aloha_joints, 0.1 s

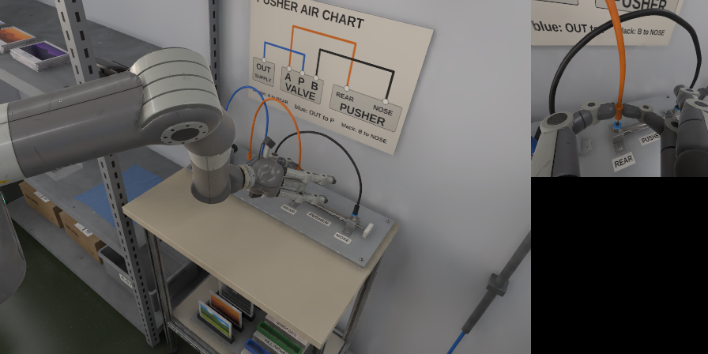R joints 29 70 35 106 19 -74 76, 810 -7 123, 96 -6 -26, -6 -100 1, 6, tips 0 -17 156, 30 98 175, 0 12 159, -30 97 176. Torso joints 879. Camera 207 -579 752, 50 60 -63, 79 -61 5
[0.514, 1.220, 0.615, 1.855, 0.330, -1.298, 1.330, 0.04, 0.000, -0.017, 0.156, 0.030, 0.098, 0.175, 0.000, 0.012, 0.159, -0.030, 0.097, 0.176, 0.879]

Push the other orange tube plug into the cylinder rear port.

[0.500, 1.257, 0.604, 1.804, 0.307, -1.287, 1.331, 0.00, 0.000, -0.005, 0.149, 0.030, 0.098, 0.175, 0.000, -0.010, 0.146, -0.030, 0.097, 0.176, 0.879]
